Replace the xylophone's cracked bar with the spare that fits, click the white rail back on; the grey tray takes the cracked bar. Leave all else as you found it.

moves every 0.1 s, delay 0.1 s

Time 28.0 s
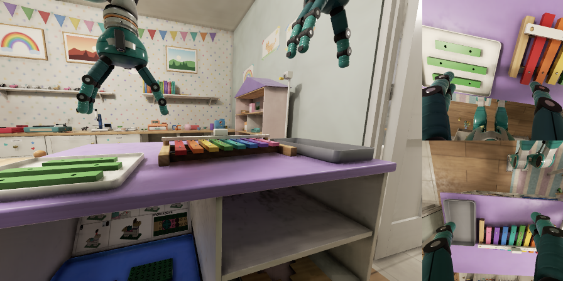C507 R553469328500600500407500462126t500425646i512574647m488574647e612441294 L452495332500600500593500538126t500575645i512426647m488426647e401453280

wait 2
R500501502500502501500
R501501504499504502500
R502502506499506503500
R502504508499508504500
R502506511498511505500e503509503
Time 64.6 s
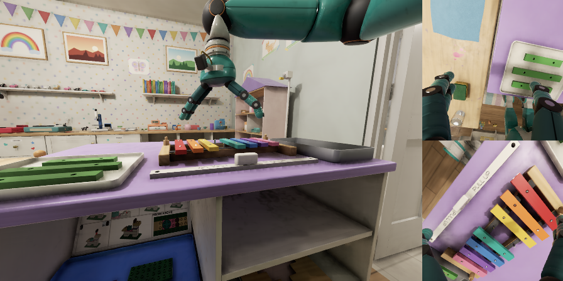C507 R499502342501600500410501544126t500399626i512602629m488603629e572451331 L382489310500600500593500538126t500575645i512426647m488426647e367454241

R468502482500489500500e472496505 L478498492
R468501482500489500500 L480498493
R468502483500489500500 L482499494
R467502483500489501500 L486499496
R466501483500489501500 L490499497
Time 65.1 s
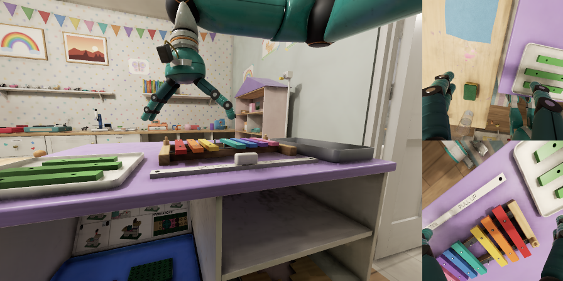C507 R481503333501600500403501525126t500399626i512602629m488603629e556451334 L370488307500600500593500537126t500575645i512426647m488426647e366454236

R467500484500489500500 L493499498
R468499484500489500500e466497497 L495499499
R469499484500489500500
R470499484500489501500
R469501484500489501500
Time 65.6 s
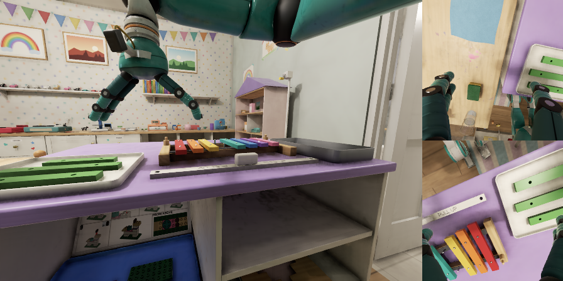C507 R463503324501600500400501504126t500399626i512602629m488603629e537450333 L367487306500600500593500538126t500575645i512426647m488426647e365454235

R468502484500489500500 L500500500
R469503484500489500500
R470502484500490501500e471501490
R471502484500491501500e471499488
R471502485500492500500e471499486
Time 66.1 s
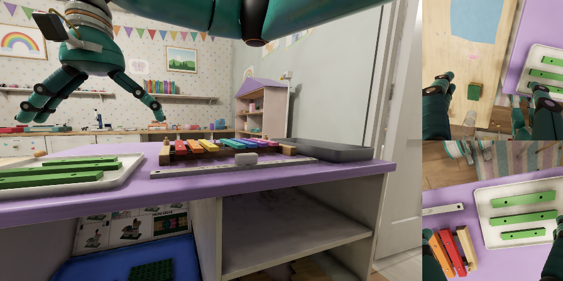C507 R447504316500600500401500483126t500399626i512602629m488603629e520452329 L367488306500600500593500538126t500575645i512426647m488426647e365454235

R473505486500495500500
R476507488
R481509490
R485511492
R489511495
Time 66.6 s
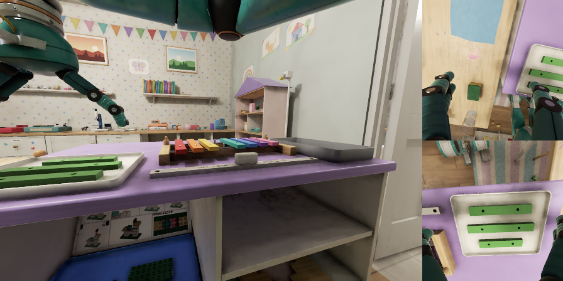C507 R433507309501600500403500475126t500399626i512602629m488603629e506453322 L367487306500600500593500538126t500575645i512426647m488426647e365454235

R492510497
R496507499
R498505499
R499502499
hold
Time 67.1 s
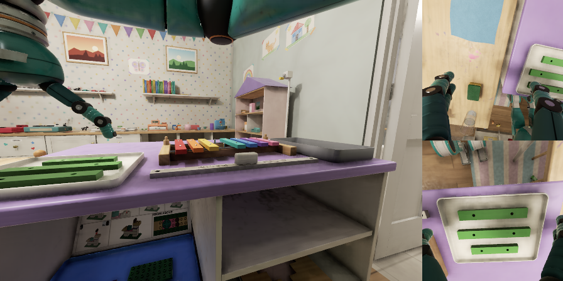C507 R429511307500600500403500476126t500399626i512602629m488603629e502456320 L367487306500600500593500538126t500575645i512426647m488426647e365454235

hold
R500501500
R500503501
R500506501
R500508500
R501510500
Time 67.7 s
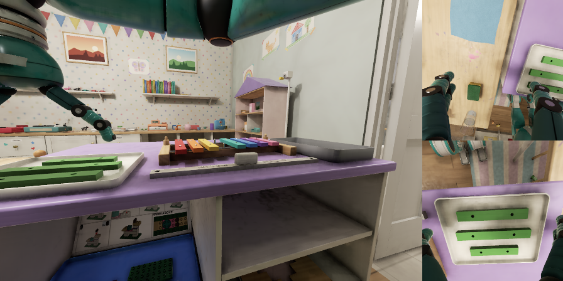C507 R429513307500600500403500476126t500399626i512602629m488603629e502457321 L367487306500600500593500538126t500575645i512426647m488426647e365454235

R501511500
R501510500
R500510499
R500510499
R500509499
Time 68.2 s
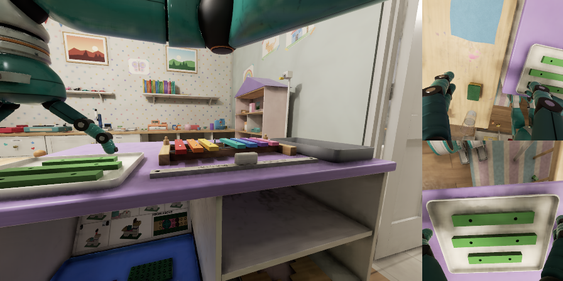C507 R429518307500600500403500476126t500399626i512602629m488603629e502460321 L367487306500600500593500538126t500575645i512426647m488426647e365454235

R500509500500501500500
R501510501e501502501
R501510501
R500508500
R500507500
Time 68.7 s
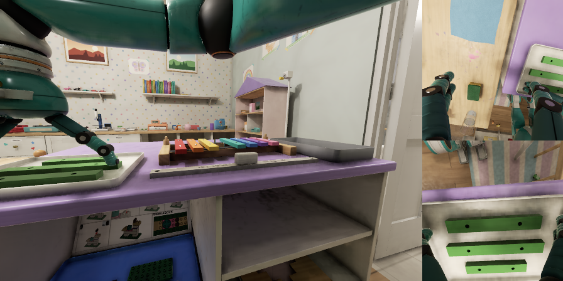C507 R429523307500600500403500476126t500399626i512602629m488603629e502462322 L367487306500600500593500538126t500575645i512426647m488426647e365454235

R500505500
hold
hold
hold
Rt500505505i500494504m500494504
hold
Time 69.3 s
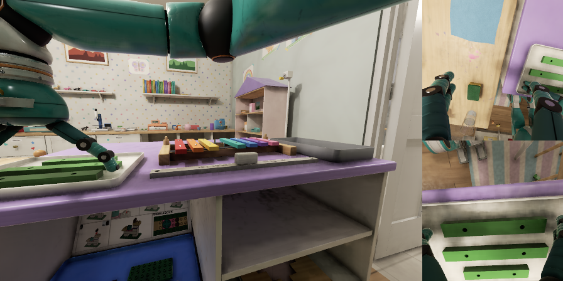C507 R429526307500600500403500476126t500399626i512602629m488603629e502463322 L367487306500600500593500538126t500575645i512426647m488426647e365454235

Ri500495503m500495503
Rt500501500i500501499m500501499
Rt500503502i500498501m500499501
Rt500500501m500499500
Rt500502502i500498501
Ri500497501m500498500
Rt500502501i500499500m500500499
Rt500505504i500497502m500498502
Rt500502502m500498501
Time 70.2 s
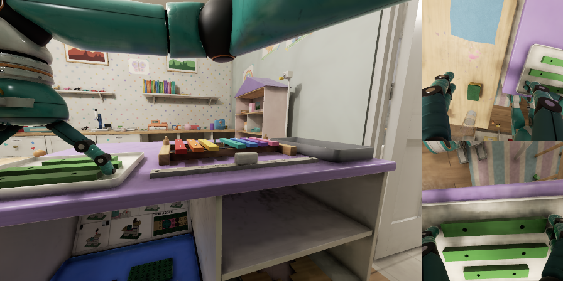C507 R429526307500600500403500476126t500405632i512594633m488594633e502463322 L367487306500600500593500538126t500575645i512426647m488426647e365454235

Ri500497502m500497502
Ri500499501m500498501
hold
Rt500501501i500499501m500499501
Rt500504502i500496502m500496502
Rt500504503i500499501m500496503
Rt500502501i500497502m500498501
Rt500505503i500494503m500496502
Rt500509505i500491505m500493504
Rt500509505m500492504
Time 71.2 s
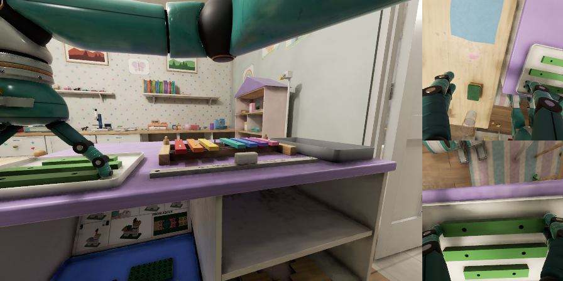C507 R429525307500600500403500476126t500410636i512589637m488589637e502463322 L367487306500600500593500538126t500575645i512426647m488426647e365454235

Rt500509505m500493504
hold
Rt500509505
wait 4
R500500500
R500498500
R499496500
R499494500
R500493500
R500494500
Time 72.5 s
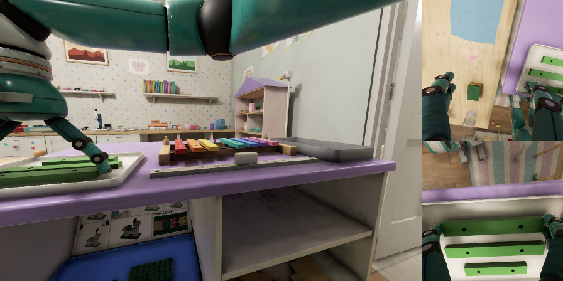C507 R429524307500600500403500476126t500410636i512589637m488589637e502462322 L367487306500600500593500538126t500575645i512426647m488426647e365454235

R500494500
R500493499
R500494500
R499495500
R499496500
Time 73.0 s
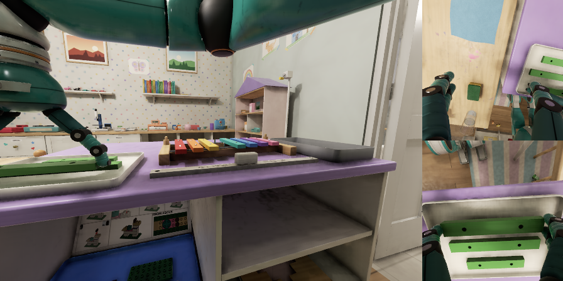C507 R429520307500600500403500476126t500410636i512589637m488589637e502461321 L367487306500600500593500538126t500575645i512426647m488426647e365454235

R500497500
R500498500
hold
hold
hold
R500498501
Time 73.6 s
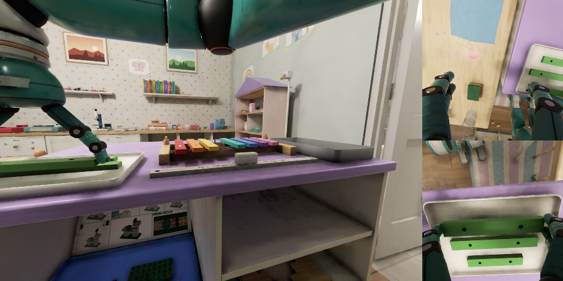C507 R429519307500600500403500476126t500410636i512589637m488589637e502460321 L367487306500600500593500538126t500575645i512426647m488426647e365454235

R501496501
R502493500
R502491499
R501487500
R501484500
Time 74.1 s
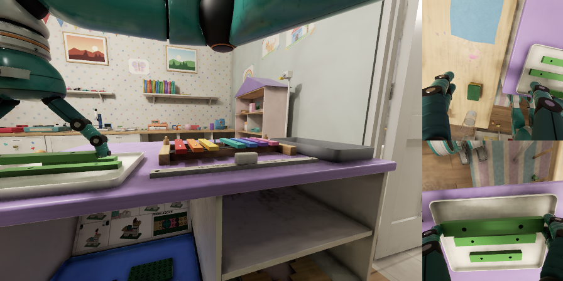C507 R429516307500600500403500476126t500410636i512589637m488589637e503459321 L367487306500600500593500538126t500575645i512426647m488426647e365454235

R502481502500501500500e503488499
R504479504500503500500e506486500
R509482508500507500500e509487503
R513486512500511500500
R517492514500513500500
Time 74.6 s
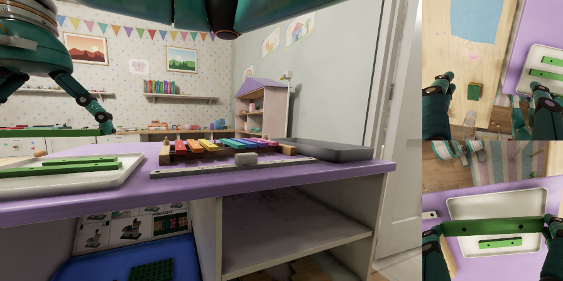C507 R432506309500600500401500484126t500410636i512589637m488589637e505453322 L367487306500600500593500538126t500575645i512426647m488426647e365454235

R520496515500513500500
R522499516500513500500
R522500517500513499500
R522500516500513499500
R522501516500513500500
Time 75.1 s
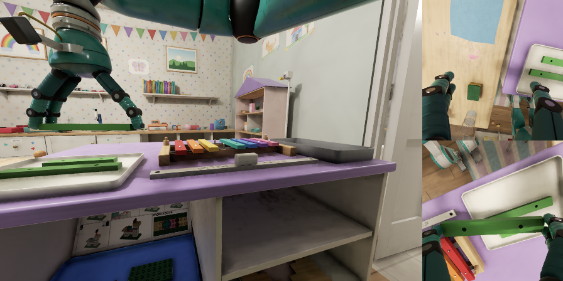C507 R444505318500600500400500509126t500410636i512589637m488589637e516452327 L367488306500600500593500538126t500575645i512426647m488426647e365454235

R521501516500513500500
R521500517500513499500e523496506
R521500517500513499500
R521500517500513500500
R521500516500513500500
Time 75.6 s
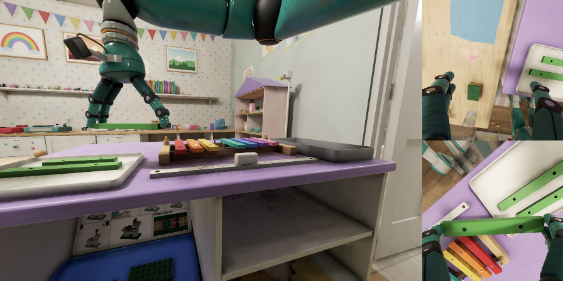C507 R455505327500600500406500533126t500410636i512589637m488589637e529450331 L367487306500600500593500538126t500575645i512426647m488426647e365454235

R521499515500512500500
R521500516500513500500
R520501517500513500500
R521501517500513500500
R521500516500513500500
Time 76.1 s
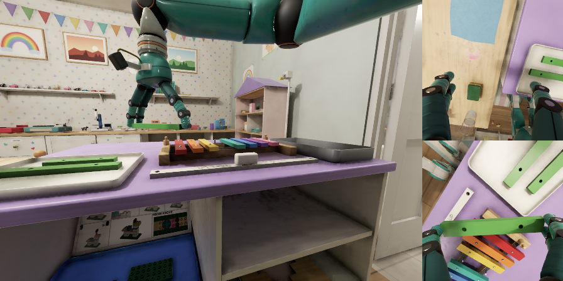C507 R467505336500600500417500555126t500410636i512589637m488589637e540451334 L367487306500600500593500538126t500575645i512426647m488426647e365454235

R521500516500513500500e520496500
R522501517500513499500
R521500517500513499500
R520499516500513500500
R518499517500513500500t500510505i500494503m500494503
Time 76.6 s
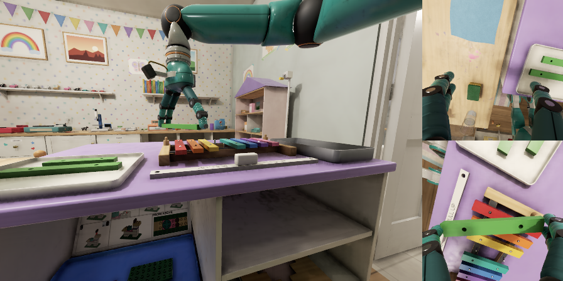C507 R478505345500600500433500574126t500410636i512589637m488589637e551451334 L367488306500600500593500538126t500575645i512426647m488426647e365454235

R518500517500513500500
R520501516500513500500
R521501515500512500500
R522501515500512500500
R521501515500513500500
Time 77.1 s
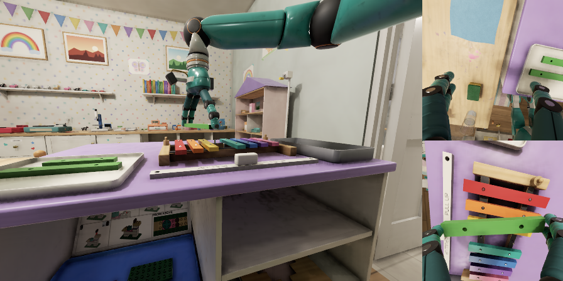C507 R489505353500600500453500588126t500411636i512589637m488589636e560452333 L367488306500600500593500538126t500575645i512426647m488426647e365454235

R520501515500512500500e514499497
R518501514500511499500e513497496
R515501513500510500500
R513501512500508500500
R512500510501505500500
